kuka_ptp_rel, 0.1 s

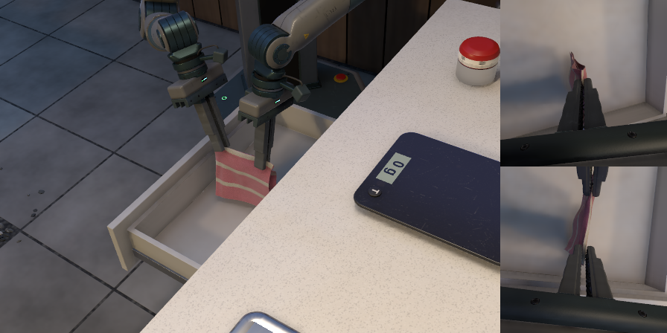R joints 12 14 -5 109 24 -96 146, 590 -249 166, 36 19 -91, 70 -70 13, 8. L joints 70 -7 -99 56 73 -61 -68, 667 -171 164, 15 -17 -97, 69 -69 23, 3. Torso joints 627. Camera 1648 -267 1076, -73 5 -68, 16 98 -9

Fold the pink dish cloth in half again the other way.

R: GRIP(7.6)
L: GRIP(1.3)
